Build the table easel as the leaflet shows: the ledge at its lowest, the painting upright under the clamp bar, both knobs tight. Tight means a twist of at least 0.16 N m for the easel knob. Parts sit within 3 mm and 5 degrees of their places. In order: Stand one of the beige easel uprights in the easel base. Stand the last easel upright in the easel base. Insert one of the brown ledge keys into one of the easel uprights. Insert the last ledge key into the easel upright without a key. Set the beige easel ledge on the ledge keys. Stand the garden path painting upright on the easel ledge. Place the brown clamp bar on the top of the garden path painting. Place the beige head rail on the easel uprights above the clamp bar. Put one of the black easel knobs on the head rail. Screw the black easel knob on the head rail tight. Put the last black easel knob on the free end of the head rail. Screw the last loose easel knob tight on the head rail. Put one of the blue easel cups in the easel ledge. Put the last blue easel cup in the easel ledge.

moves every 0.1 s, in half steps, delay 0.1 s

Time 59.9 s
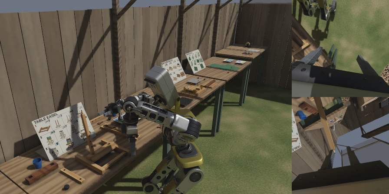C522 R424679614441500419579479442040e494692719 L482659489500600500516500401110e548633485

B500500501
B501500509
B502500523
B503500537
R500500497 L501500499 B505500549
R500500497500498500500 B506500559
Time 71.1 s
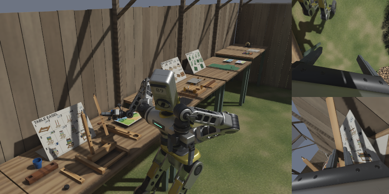C522 R413704667403488477475567570020e505654703 L536659469500600500560500420110e596633497

R515470428517470525500e456488496
R515472425517468525500
R518472428519470524500
R519472432517470522500
R518474431517470522500
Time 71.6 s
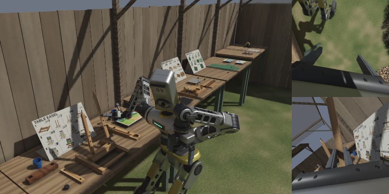C522 R418696647419474447442544568020e495651702 L536659469500600500560500420110e596633497

R516476432517472522500
R514484443513476518500
R512492456510482515500
R511500469507488510500
R508506477506492506500
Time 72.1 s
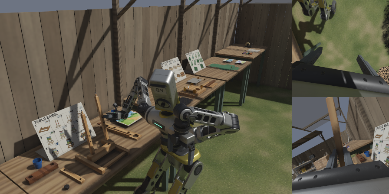C522 R422692632438470427421524557020e490652702 L536659469500600500560500420110e596633497

R507514487503494503500
R506522494
R504520496
R501512499
R500506500
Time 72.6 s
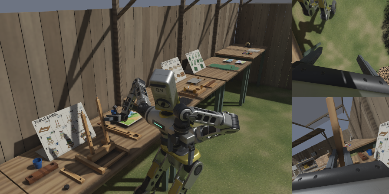C522 R423696629442470425419521554020e485655703 L536659469500600500560500420110e596633497

hold
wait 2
R503502500501502501500
R506506500501504501500
R506506497501506501500
R506508497501506501500
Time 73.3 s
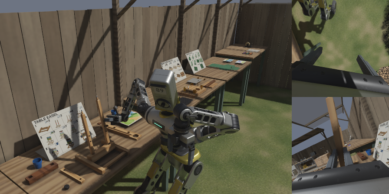C522 R424697629440470425420520556020e485656703 L536659469500600500560500420110e596633497

R504508499
R501506499
R499506499
R500506500
R500504500
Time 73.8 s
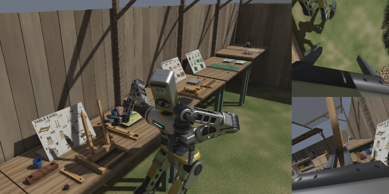C522 R424699628439470427421520558020e484657703 L536659469500600500560500420110e596633497

R500506500
R501510499
R501514499
R499500501501500499500
hold
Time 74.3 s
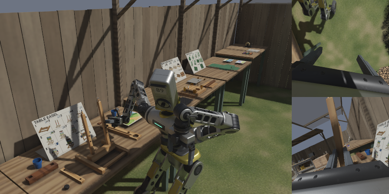C522 R425700628439468427421520558020e482659703 L536659469500600500560500420110e596633497

hold
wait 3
R500502500
hold
R500504500503498500500
R500504500501494501500
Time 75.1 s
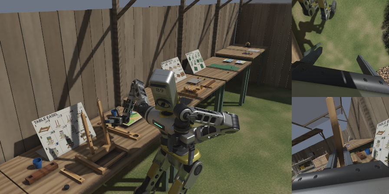C522 R425700628439470427421520558020e483658703 L536659469500600500560500420110e596633497

R500504500
R500502500501502499500
R500500500503508500500
R501500501503508500500
R501500501503508500500
